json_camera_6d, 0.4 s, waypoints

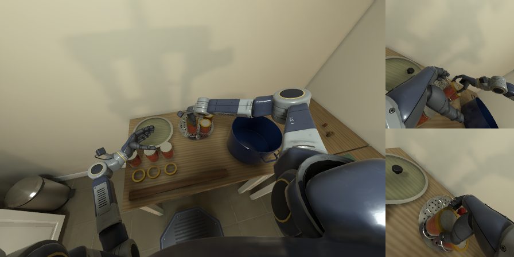R -4 -48 787, 0 61 79, -33 -74 58, 64, tips 15 8 124, 24 86 125, 6 87 125, -10 42 56, -22 42 51. L -192 43 608, 96 -17 22, 27 76 -59, 96, tips 15 12 123, 21 -106 124, 4 -106 125, -12 -107 121, -28 -103 103. Base. Camera 743, 0 -61 -79
{"right": {"position": [-0.004, -0.048, 0.787], "rotation": [-0.943, 0.262, -0.204, -0.332, -0.745, 0.579], "gripper": 0.064, "thumb": [0.015, 0.008, 0.124], "index": [0.024, 0.086, 0.125], "middle": [0.006, 0.087, 0.125], "ring": [-0.010, 0.042, 0.056], "little": [-0.022, 0.042, 0.051]}, "left": {"position": [-0.192, 0.043, 0.608], "rotation": [0.070, -0.626, -0.777, 0.266, 0.762, -0.590], "gripper": 0.096, "thumb": [0.015, 0.012, 0.123], "index": [0.021, -0.106, 0.124], "middle": [0.004, -0.106, 0.125], "ring": [-0.012, -0.107, 0.121], "little": [-0.028, -0.103, 0.103]}, "base": [0.000, 0.000, 0.000]}

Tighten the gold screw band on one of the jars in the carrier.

{"right": {"position": [-0.004, -0.048, 0.777], "rotation": [-0.863, 0.399, -0.309, -0.505, -0.680, 0.531], "gripper": 0.049, "thumb": [0.017, 0.045, 0.117], "index": [0.022, 0.067, 0.123], "middle": [0.006, 0.067, 0.121], "ring": [-0.011, 0.042, 0.056], "little": [-0.021, 0.041, 0.052]}, "left": {"position": [-0.192, 0.043, 0.607], "rotation": [0.070, -0.626, -0.777, 0.266, 0.762, -0.590], "gripper": 0.096, "thumb": [0.016, 0.013, 0.123], "index": [0.021, -0.106, 0.124], "middle": [0.004, -0.106, 0.125], "ring": [-0.012, -0.107, 0.122], "little": [-0.028, -0.105, 0.103]}, "base": [0.000, 0.000, 0.000]}
